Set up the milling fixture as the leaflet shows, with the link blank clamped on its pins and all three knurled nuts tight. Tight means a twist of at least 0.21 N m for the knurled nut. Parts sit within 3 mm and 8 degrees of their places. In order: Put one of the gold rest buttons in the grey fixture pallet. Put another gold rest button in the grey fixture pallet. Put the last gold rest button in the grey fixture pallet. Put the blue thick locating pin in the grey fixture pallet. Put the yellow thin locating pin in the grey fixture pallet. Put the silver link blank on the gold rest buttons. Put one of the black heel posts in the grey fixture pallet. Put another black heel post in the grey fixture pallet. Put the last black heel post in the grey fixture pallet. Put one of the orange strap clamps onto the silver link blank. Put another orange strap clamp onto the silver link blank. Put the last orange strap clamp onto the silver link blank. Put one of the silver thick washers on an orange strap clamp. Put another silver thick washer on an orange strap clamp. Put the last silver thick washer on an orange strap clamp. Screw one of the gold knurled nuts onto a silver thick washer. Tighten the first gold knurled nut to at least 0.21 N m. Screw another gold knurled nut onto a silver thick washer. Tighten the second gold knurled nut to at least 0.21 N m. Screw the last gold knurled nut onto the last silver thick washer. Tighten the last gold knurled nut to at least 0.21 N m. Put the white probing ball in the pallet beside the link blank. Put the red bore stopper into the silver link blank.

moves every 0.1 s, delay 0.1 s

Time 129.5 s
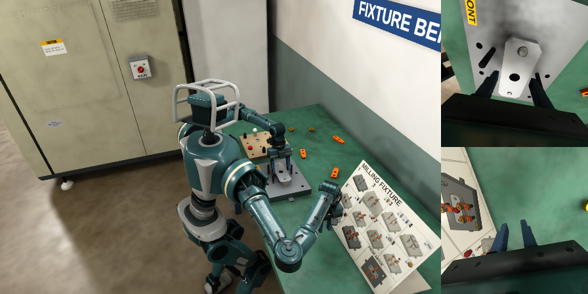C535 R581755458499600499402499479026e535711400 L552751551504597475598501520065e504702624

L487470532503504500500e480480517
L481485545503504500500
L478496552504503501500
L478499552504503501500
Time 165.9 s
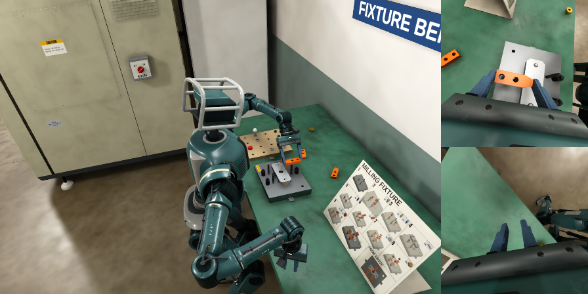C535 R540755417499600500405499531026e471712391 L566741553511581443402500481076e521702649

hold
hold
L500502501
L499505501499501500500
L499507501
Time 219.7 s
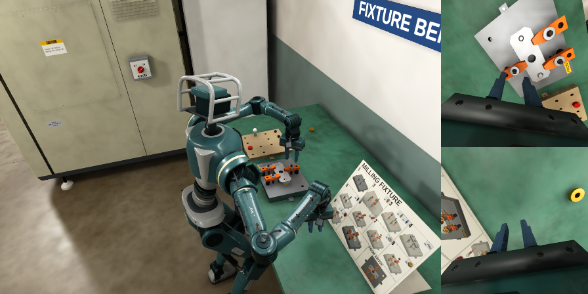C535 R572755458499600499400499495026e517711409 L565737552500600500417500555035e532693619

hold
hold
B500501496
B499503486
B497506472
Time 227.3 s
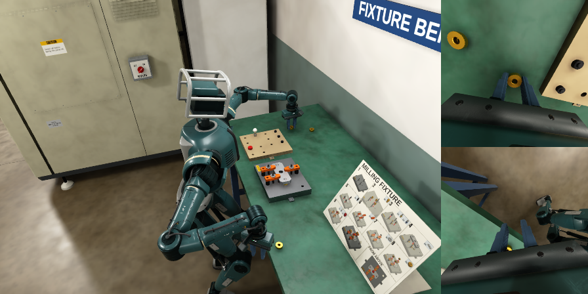C535 R513755433499600500411499545026e441711417 L585761664500600500404500473027e511703675

L488461471500473500500
L485466463500472500500
L482474457500472500500
Re501500500 L481480453500471500500e501494500
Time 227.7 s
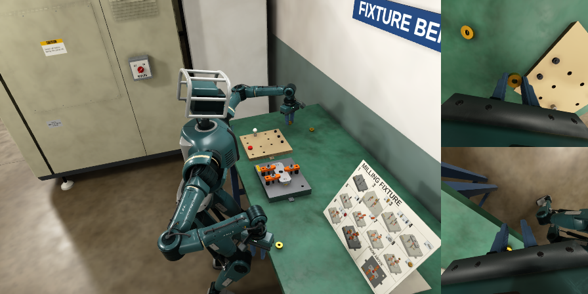C535 R513755433499600500411499545026e441711417 L579746652501600500421501439027e509700676

L480486450499471501500
L479491449499471501500
L478495449499471500500
L477497449499471500500
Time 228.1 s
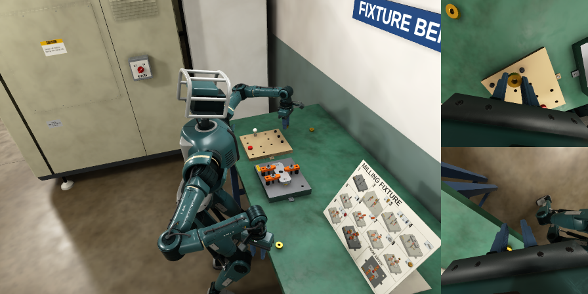C535 R513755433499600500411499545026e441711417 L570741631501600501453501412027e510699675

L477499449499472501500
L479500448499472501500
Re500500500 L480500448499471500500e528496485
L481500448499471500500
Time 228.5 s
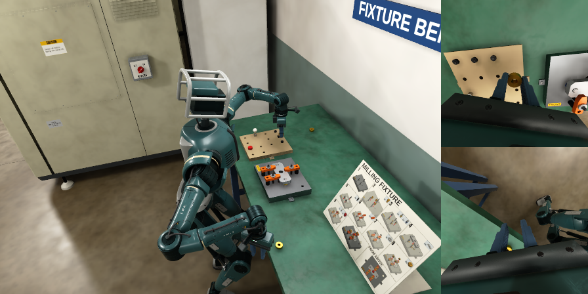C535 R513755433499600500411499545026e441711417 L561740610501600501492501400027e517699672

L481500449500471500500
L480501449500471500500
L479500448499471500500
L478500449499471500500
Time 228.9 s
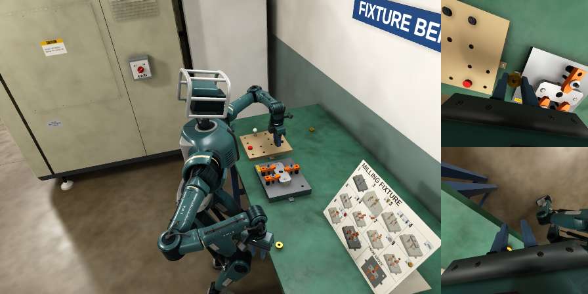C535 R513755433499600500411499545026e441711417 L552740589501600501533501406027e532697662

L478500450499471500500e535492461
L479500450499471500500e533489456
L480501453499473500500e529491453
L483503458499476500500
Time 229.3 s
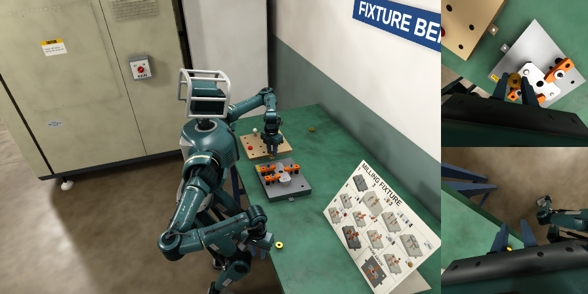C535 R513755433499600500411499545026e441711417 L543740569501600501568500426027e546694645

L488505469499484500500
L493506480500492500500
L497505490500497500500
hold
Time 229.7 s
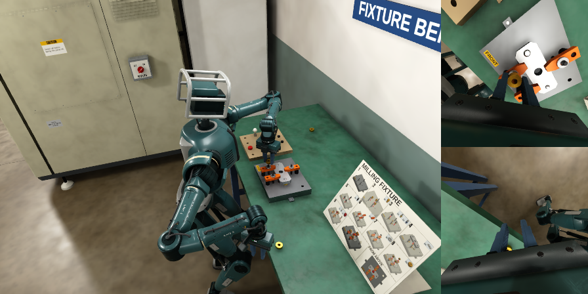C535 R513755433499600500411499545026e441712417 L538742557501600501581500441027e554693630

L500500500
hold
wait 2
L499501500
L497502500
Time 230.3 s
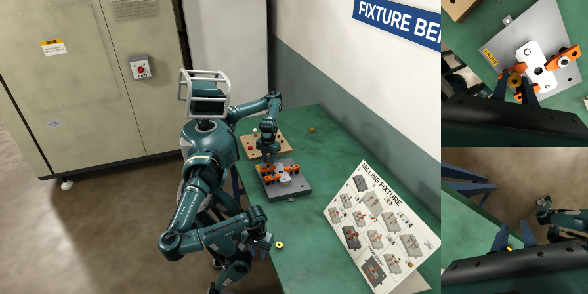C535 R513755433499600500411499545026e441712417 L538743557501600501581500441027e554694629

L497504500
L498506500
L499506500
L500505500
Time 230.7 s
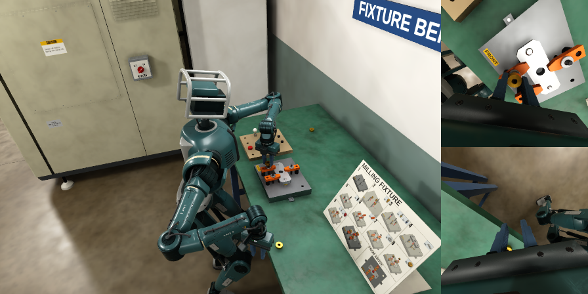C535 R513755433499600500411499545026e441712417 L537744557501600501581500441027e554694629

L499504500500500501500
hold
hold
L499502500500523501500
L499502500500546501500
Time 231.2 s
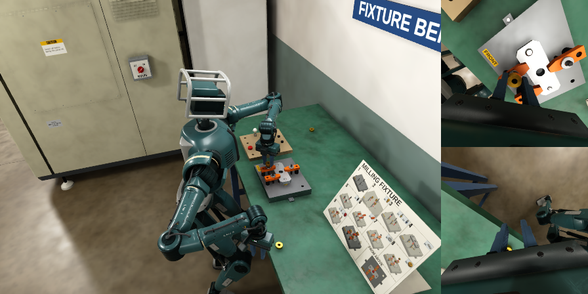C535 R513755433499600500411499545026e441712417 L537745557501600501581500441027e554695629

L498502500500556501500
L498502500501558501500
L498502500501558501500
L499503500501559501500e501504499
